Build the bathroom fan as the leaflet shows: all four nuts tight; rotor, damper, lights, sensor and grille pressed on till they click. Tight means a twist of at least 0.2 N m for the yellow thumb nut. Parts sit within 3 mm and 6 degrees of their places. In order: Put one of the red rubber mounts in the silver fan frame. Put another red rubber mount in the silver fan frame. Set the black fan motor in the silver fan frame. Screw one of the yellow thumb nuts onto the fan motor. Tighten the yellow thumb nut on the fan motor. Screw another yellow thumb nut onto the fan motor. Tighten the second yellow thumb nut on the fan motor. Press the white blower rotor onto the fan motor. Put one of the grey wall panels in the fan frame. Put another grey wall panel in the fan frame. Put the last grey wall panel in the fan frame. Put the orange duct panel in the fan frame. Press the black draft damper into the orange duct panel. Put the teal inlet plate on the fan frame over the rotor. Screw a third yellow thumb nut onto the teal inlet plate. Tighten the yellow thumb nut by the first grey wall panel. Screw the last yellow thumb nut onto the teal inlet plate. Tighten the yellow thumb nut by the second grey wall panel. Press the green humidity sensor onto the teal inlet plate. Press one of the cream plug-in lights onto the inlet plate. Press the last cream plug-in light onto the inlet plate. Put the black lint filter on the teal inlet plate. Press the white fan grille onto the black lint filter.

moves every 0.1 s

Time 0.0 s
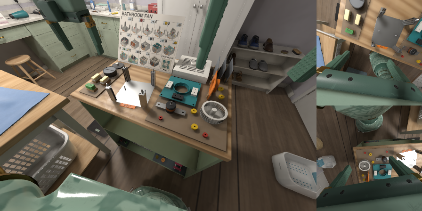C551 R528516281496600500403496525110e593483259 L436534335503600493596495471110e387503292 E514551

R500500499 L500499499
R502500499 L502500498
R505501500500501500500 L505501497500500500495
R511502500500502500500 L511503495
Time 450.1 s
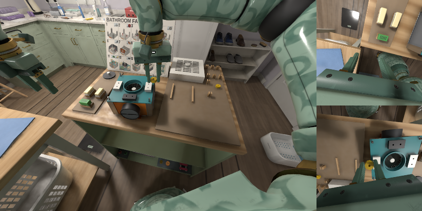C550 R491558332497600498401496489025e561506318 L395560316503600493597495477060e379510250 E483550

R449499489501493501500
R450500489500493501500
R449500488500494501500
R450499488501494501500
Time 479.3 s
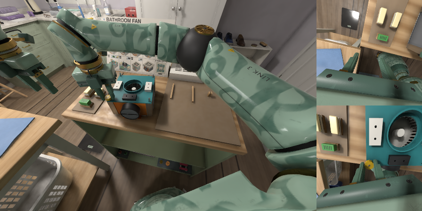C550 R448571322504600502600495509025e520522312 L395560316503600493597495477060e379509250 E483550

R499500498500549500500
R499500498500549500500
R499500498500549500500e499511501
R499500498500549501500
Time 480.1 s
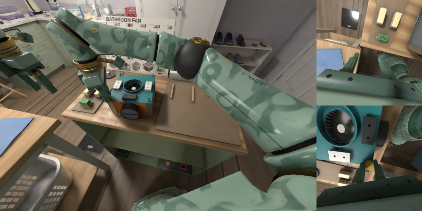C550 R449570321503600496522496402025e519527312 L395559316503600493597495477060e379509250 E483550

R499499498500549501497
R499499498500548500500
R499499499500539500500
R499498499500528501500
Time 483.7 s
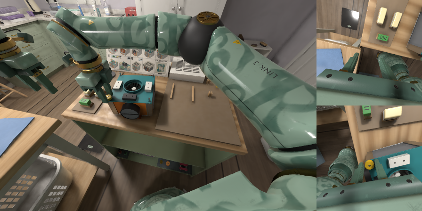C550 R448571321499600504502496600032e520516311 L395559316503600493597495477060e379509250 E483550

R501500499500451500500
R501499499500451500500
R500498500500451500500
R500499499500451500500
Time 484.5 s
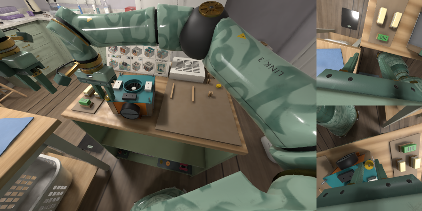C550 R449570321496600500401496515032e520513310 L395559316503600493597495477060e379509250 E483550

R500499499500451500500
R500499499500453500500
R501499500500460500500
R501499500500472499500
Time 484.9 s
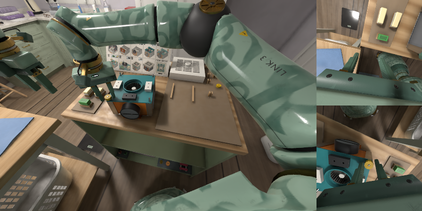C550 R449570321497600497411496455032e520512310 L395559316503600493597495477060e379509250 E483550

R500499499500485499500
hold
hold
hold
R501500500
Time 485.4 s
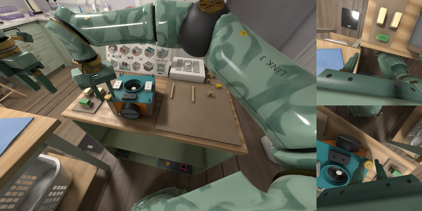C550 R449570321498600497415497447032e519511309 L395559316503600493597495477060e379509250 E483550

R501501500
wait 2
R500499499
hold
R500499499500500500497
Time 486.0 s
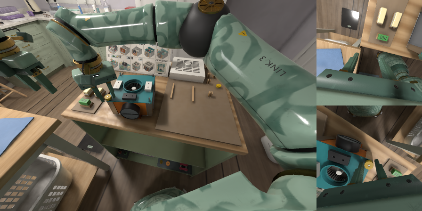C550 R449570321498600497415497448032e520511309 L395559316503600493597495477060e379509250 E483550

hold
R500499500500500501497
hold
R500500499500500500497
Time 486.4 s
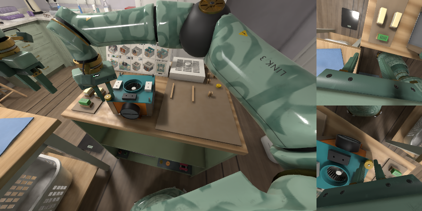C550 R449570321497600497415496448024e520511310 L395559316503600493597495477060e379509250 E483550

hold
R500500499500500500497
hold
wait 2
R500500499500510500500
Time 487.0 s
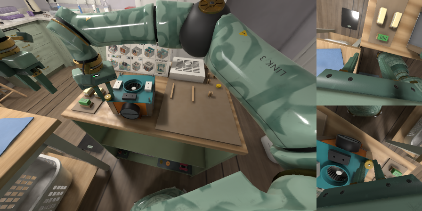C550 R449570321497600497414496449024e520511310 L395559316503600493597495477060e379509250 E483550

R500500498500521500500
R500500498500534500500e500506502
R500500498500543500500
R500500499500549500500
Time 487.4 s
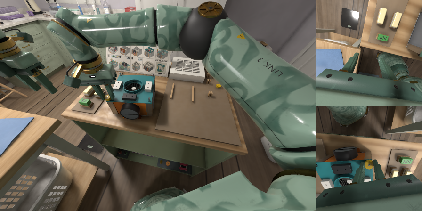C550 R449571321496600499400496498024e520513310 L395559316503600493597495477060e379509250 E483550

R500500499500550500500
R500500499500550500500
R500500498500550500500
R500500498500549500500
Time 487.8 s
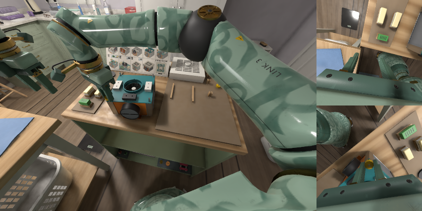C550 R449571321497600502424496565024e520514310 L395559316503600493597495477060e379509250 E483550

R499500498500550500500
R499500499500550500500
R499500499501549500500
R499500499501549500500e501507502
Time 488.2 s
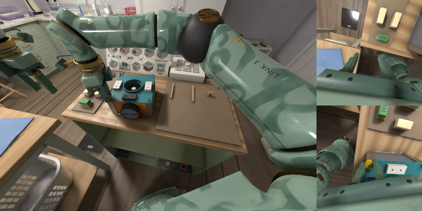C550 R448571321500600504486496599024e520515311 L395559316503600493597495477060e379509250 E483550

R499500499500549501500
R499500499500550501500
R499500499500550500500
R499500499500550500500
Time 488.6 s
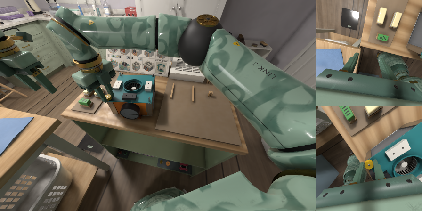C550 R448570321502600504547496588024e520517311 L395559316503600493597495477060e379508250 E483550

R499500499501549500500
R499500499501549500500
R499499499501549500500e500509501
R499499499500549501500
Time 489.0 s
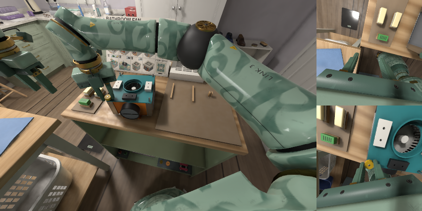C550 R448570321504600502593495536024e520520312 L395559316503600493597495477060e379509250 E483550

R499499499500550501500
R500499499501550500500
R500499499501549500500
R500499499500549500500
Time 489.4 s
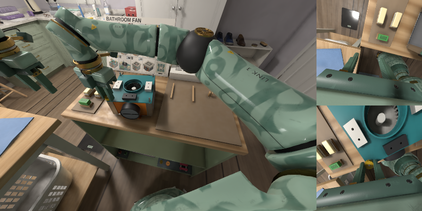C550 R448570321505600500593495465024e520523312 L395559316503600493597495477060e379509250 E483550

R500500499500549501500
R500500499500550500500
R500499499500550500500
R500499499500549500500e498511500
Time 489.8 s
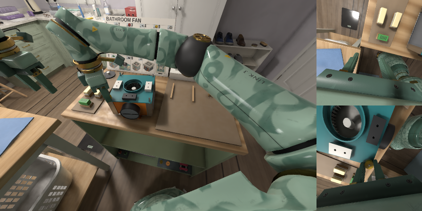C550 R449570321503600497539496408024e519525312 L395559316503600493597495477060e379509250 E483550

R500499499500549501500
R500499499500549501500
R500499499500547500500
R500499499500539500500
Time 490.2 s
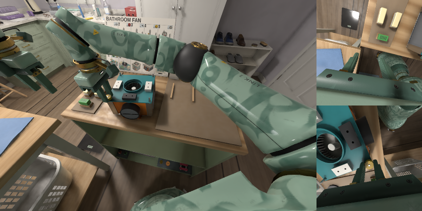C550 R449570321500600496471496404024e519530312 L396559316503600493597495477060e379509250 E483550

R500499498500529500500
R500499498500516500500
hold
hold
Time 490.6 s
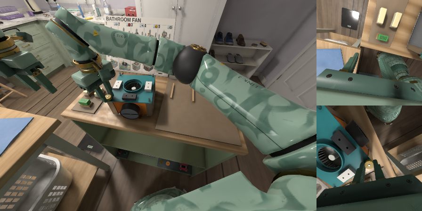C550 R449570321500600496452496412024e518531312 L395559316503600493597495477060e379509250 E483550

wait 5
R500499498500499500508
hold
hold
hold
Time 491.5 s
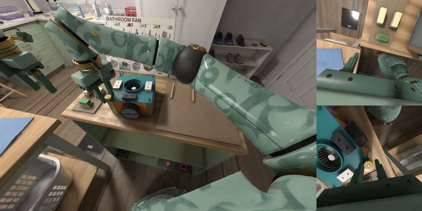C550 R449570321500600496452496412032e518531312 L396559316503600493597495477060e379509250 E483550

R500500500500498500500
R500500500500491500500
R501499499500480500500
R501499499500467500500
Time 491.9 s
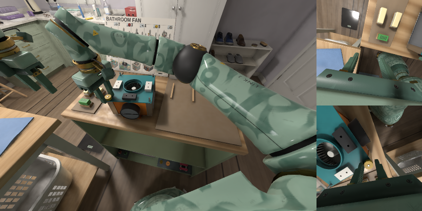C550 R449570321500600496465496406032e519530312 L396559316503600493597495477060e379509250 E483550

R500499500500457501500
R500499500500452500500
R501499500500451500500
R500499499500451500500
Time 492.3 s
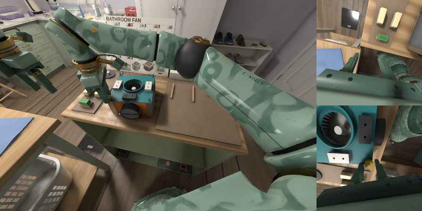C550 R449570321503600497531496405032e519526312 L396559316503600493597495477060e379509250 E483550

R501499500500451500500
R500499500500451500500e500495499
R500499499499450500500
R500499499500450500500
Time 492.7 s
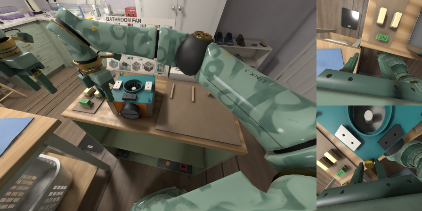C550 R448571321504600498586496449032e520524312 L395559316503600493597495477060e379509250 E483550

R501499500500450500500
R501499500500451500500
R500500499500451500500
R500499499500451500500
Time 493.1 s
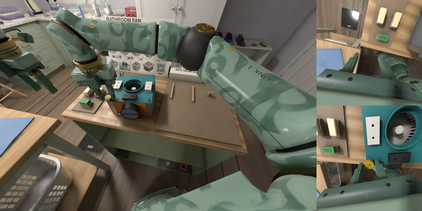C550 R448571321505600501599495510032e520521312 L395559316503600493597495477060e379509250 E483550

R501499500500451500500
R501499500500451500500
R500499500500450500500
R500499499499450500500e500498499
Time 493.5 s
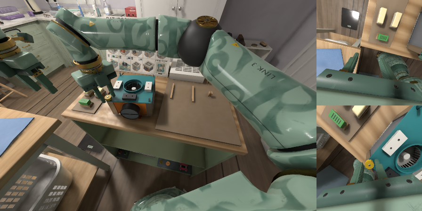C550 R448571321502600504560495580032e520518311 L395559316503600493597495477060e379509250 E483550

R500499500499451500500
R500500500500451500500
R500500499500450500500
R500499499500451500500
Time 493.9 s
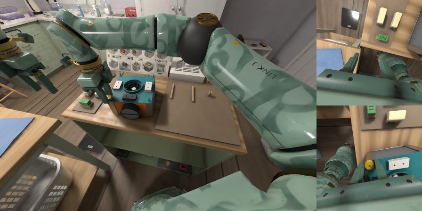C550 R448571321500600504502496600032e520516311 L395560316503600493597495477060e379509250 E483550

R501499500500451500500
R501499500499451500500
R501499500499452500500
R500499499500459500500
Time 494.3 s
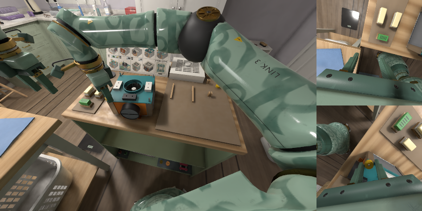C550 R448571321497600502429496570032e520514311 L395560316503600493597495477060e379509250 E483550

R500500499500470500500
R500500499500483500500
hold
hold
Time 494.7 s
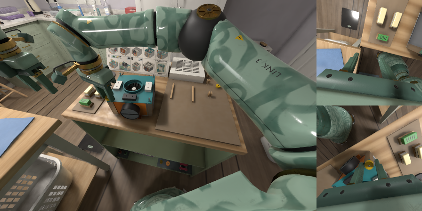C550 R449571321497600501412496547032e520514310 L395560316503600493597495477060e379509250 E483550

hold
hold
hold
R500499500500500500468
hold
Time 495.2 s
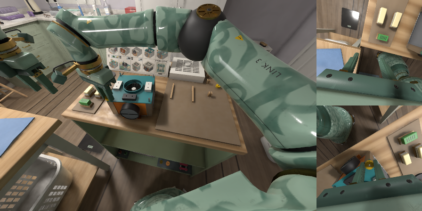C550 R448571321497600501412497547025e519514310 L395560316503600493597495477060e379509250 E483550

hold
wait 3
R500500500500509501500
R500500500500520501500
R500500500500532500500e501506502
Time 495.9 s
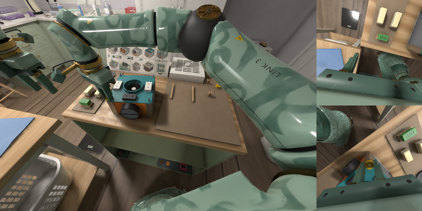C550 R448571321497600501419497559025e520514310 L395560316503600493597495477060e379509250 E483550

R500500500501541500500
R501500500501545500500
R501500499501546500500
R501500499501546500500
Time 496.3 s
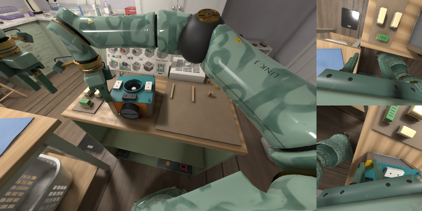C550 R448571321498600503461496592025e520516311 L395559316503600493597495477060e379509250 E483550

R501499499501546500500
R501499499501546500500
R501499499501546500500
R501499499501546500500
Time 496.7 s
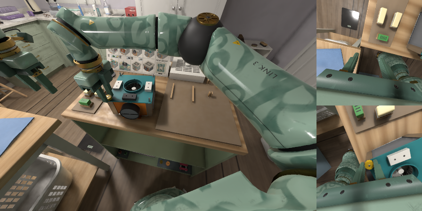C550 R448571321501600504535496594025e520517311 L395559316503600493597495477060e379509250 E483550

R501499499501546500500e500508502
R501499498501546500500
R501499498500544500500
R500499498500536500500
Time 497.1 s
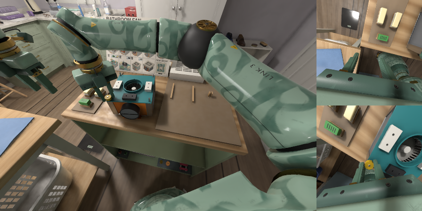C550 R448571321503600503585496552025e520520312 L395559316503600493597495477060e379509250 E483550

R500499498500527500500
R500499498500515500500
hold
hold
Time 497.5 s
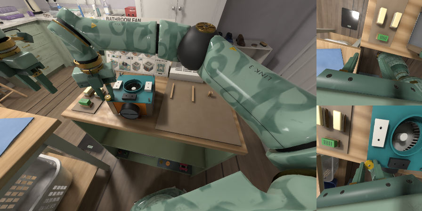C550 R448571321504600502596496528025e520521312 L395559316503600493597495477060e379509250 E483550

R500499498500504500500
R500499498500510500500
R500499498500516500500
R500499498500520500500
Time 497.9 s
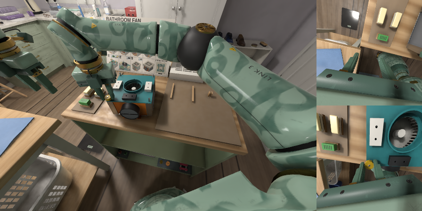C550 R448571322504600502599496515025e520521312 L395559316503600493597495477060e379509250 E483550

R500499498500518500500
R500499498500513500500
R500499498500507500500
hold
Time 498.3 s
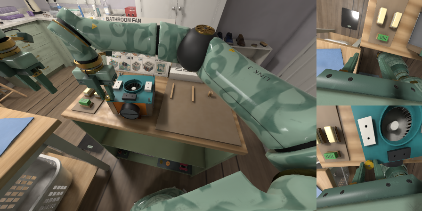C550 R448571322504600501600496494025e520522312 L395559316503600493597495477060e379509250 E483550

hold
R500499498500504500500
R500499498500510500500
R500499498500516500500
